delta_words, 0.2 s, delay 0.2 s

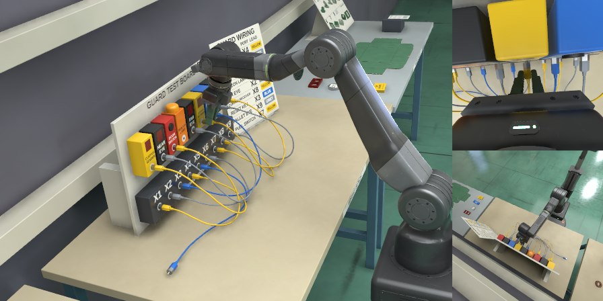R -118 696 1557, -30 94 15, 44 0 90, 15. Base. Camera 914, -5 46 89, 100 10 0

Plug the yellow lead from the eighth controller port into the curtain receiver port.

R left 9 up 1 away 5 tipleft 1 close 15 B500500500
